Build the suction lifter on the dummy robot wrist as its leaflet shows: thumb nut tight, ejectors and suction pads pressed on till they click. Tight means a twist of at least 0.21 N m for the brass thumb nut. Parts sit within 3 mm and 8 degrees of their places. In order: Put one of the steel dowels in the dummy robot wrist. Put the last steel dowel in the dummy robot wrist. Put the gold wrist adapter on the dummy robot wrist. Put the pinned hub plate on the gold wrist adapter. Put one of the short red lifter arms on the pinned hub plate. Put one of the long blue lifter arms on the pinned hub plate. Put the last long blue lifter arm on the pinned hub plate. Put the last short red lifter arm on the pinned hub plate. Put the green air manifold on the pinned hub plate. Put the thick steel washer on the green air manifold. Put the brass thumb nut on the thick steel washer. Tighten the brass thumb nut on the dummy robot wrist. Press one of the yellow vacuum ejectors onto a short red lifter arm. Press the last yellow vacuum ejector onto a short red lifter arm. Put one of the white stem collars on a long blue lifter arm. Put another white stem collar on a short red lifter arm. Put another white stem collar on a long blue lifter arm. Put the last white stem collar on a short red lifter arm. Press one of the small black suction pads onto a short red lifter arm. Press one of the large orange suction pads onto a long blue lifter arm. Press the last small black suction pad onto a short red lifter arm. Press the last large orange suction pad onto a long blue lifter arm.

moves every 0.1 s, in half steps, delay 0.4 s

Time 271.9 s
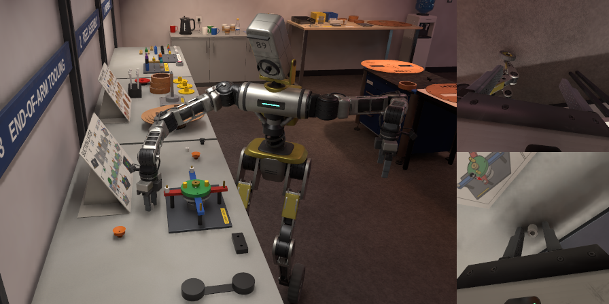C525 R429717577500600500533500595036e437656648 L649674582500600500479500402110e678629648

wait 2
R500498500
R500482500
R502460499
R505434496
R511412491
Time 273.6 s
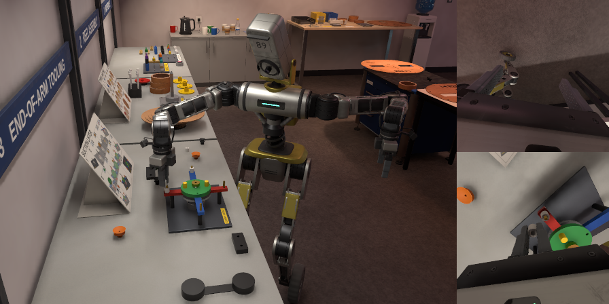C525 R447684565500600500533500595016e441645635 L649674582500600500479500402110e678629648

R573508453
R556518464
R534524478
R514524492500500500500
R503518497
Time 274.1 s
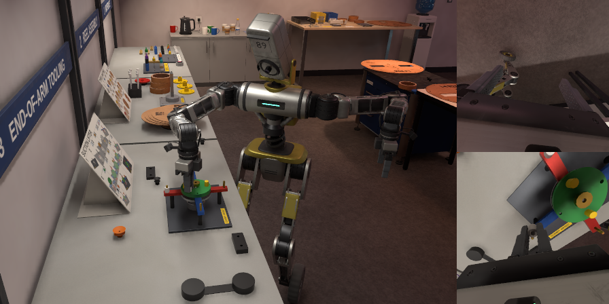C525 R471681549500600500532500595016e457641618 L649674582500600500479500402110e678629648

R500510500
R500504500
hold
hold
hold
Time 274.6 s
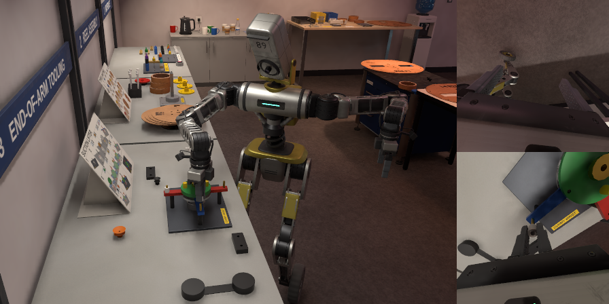C525 R480686544500600500532500595016e464643614 L649674582500600500479500402110e678629648

R500500500
R500504500501500502500
R500506500
R500508500
R500510500
R500512500
R500512500
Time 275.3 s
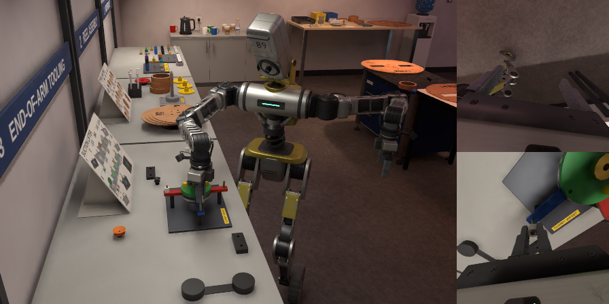C525 R480687544500600500532500595016e465643614 L649674582500600500479500402110e678629648

R498510501
R500512500
R500510500
R500510500
R500510500
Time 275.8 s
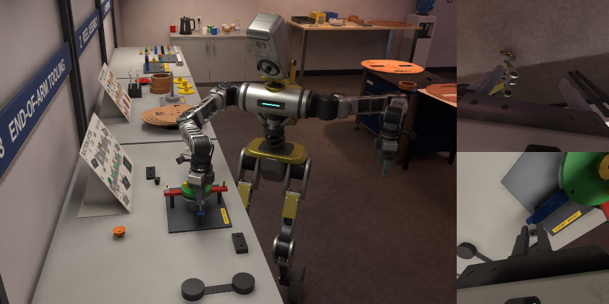C525 R480689544499600500532500595016e465644614 L649674582500600500479500402110e678629648

R500510500
R500510500
R500512500
R500512500
R500510500
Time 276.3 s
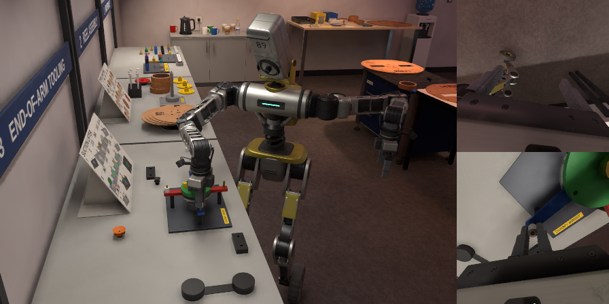C525 R479693544499600500532500595016e465646614 L649674582500600500479500402110e678629648

R500510500
R500508500
R500504500
hold
hold
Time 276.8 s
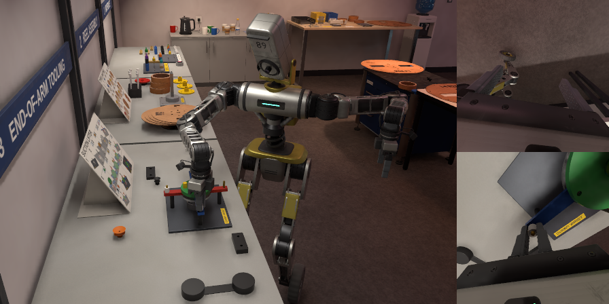C525 R479695544499600500532500595016e465647614 L649674582500600500479500402110e678629648

R500502500500500500520
hold
hold
R500500500
R500490500
R500472500
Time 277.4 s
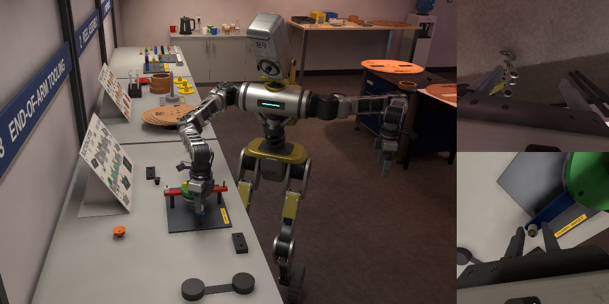C525 R480696544499600500532500595036e465647614 L649674582500600500479500402110e678629648

R490454513
R476442535
R458450558500498500500
R444472577
R437496586502498499500e416500576
R436508589e420496585
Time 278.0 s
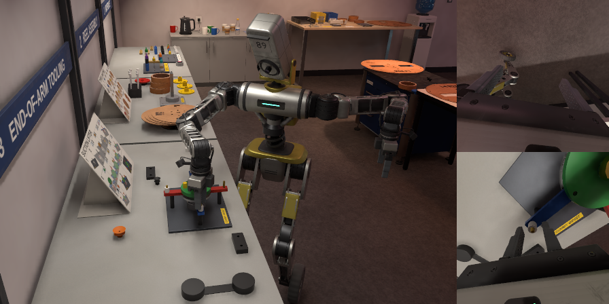C525 R478689546499600500532500595036e460644617 L649674582500600500479500402110e678629648

R437512591502498499500e432508589
R437514591502496499500e442510591
R436512589
R436512589502498499500
R436512589
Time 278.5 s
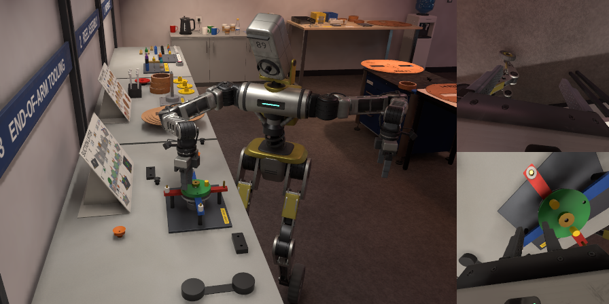C525 R464684565499600500530501595036e443644633 L649674582500600500479500402110e678629648

R437514591502498499500
R439512590500498500500
R442512591500498500500
R445512594502498499500
R450512596502496499500
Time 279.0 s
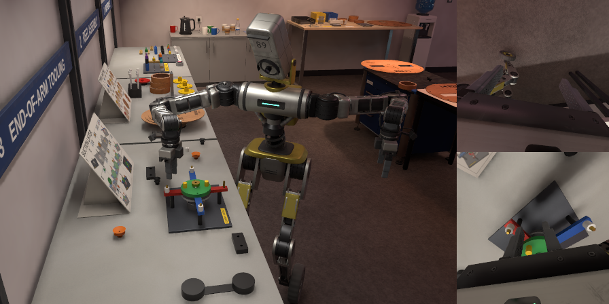C525 R447688590499600500528500596036e430645659 L649674582500600500479500402110e678629648

R457512597
R464514603500498500500
R474514605500498500500
R483512606500496500500
R494512605
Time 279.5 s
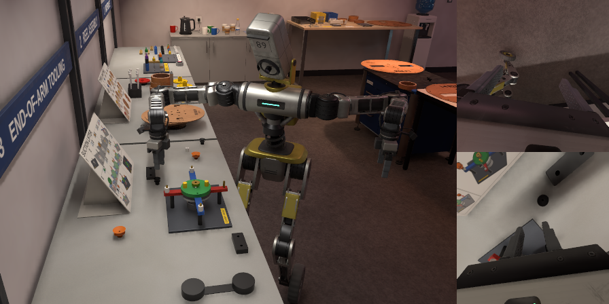C525 R432691616500600500526500597036e427638688 L649674582500600500479500402110e678629648

R503514608502498499500
R514514607500496500500e562444576
R526512604e569450572
R538512601500498500500
R545512598502496499500
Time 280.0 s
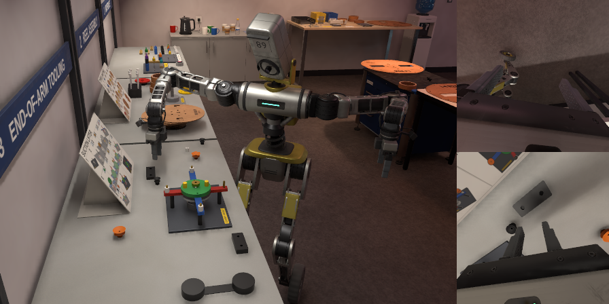C525 R426695644499600500523500597036e436622714 L649674582500600500479500402110e678629648

R549510597
R551510596502498499500e586462543
R544510581500498500500e581472536
R533508555499498498500
R522506541
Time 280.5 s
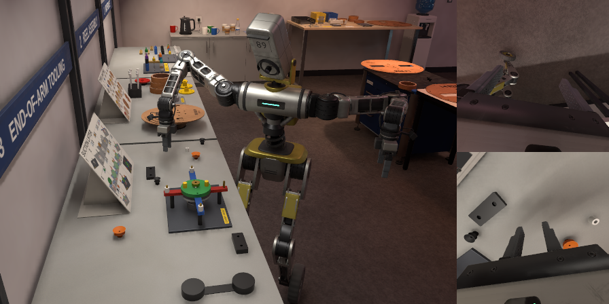C525 R436699675499600500520500598036e460605734 L649674582500600500479500402110e678629648

R520506535502498499500e518458486
R520506535e493418444
R521508539e473406414
R526514550500498500500e475430424
R526518550e483466457
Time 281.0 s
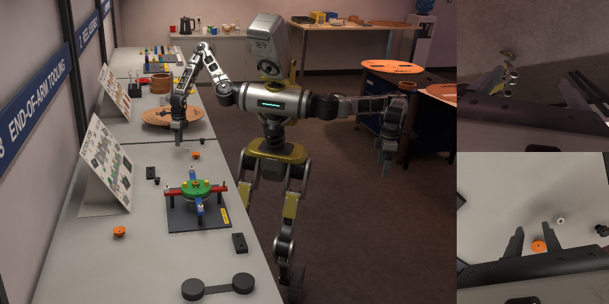C525 R445701692500600499518501598036e474600740 L649674582500600500479500402110e678629648

R517518534e484494483
R507516516e483504492
R503510507
hold
hold
